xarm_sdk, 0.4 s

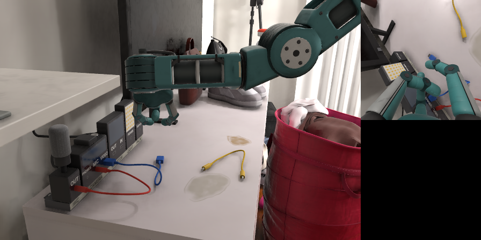R 510 -310 137, -20 -54 -82, 28 77 -57, 29, tips 0 29 107, 17 10 152, -17 10 152. Base. Camera 688 456 405, -28 -90 -33, -96 30 0
arm.set_servo_cartesian([510.4, -310.5, 137.0, -144.9, 0.1, 159.7])
arm.set_gripper_position(169)
arm.move_thumb(0.0, 29.3, 106.7)
arm.move_index(17.2, 9.9, 152.4)
arm.move_middle(-17.1, 9.9, 152.3)
base.move(0.0, 0.0, 0.0)

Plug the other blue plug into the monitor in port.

arm.set_servo_cartesian([510.4, -310.3, 114.1, -145.0, 0.0, 159.8])
arm.set_gripper_position(170)
arm.move_thumb(0.0, 29.9, 106.0)
arm.move_index(16.8, 9.6, 151.9)
arm.move_middle(-17.3, 9.5, 152.3)
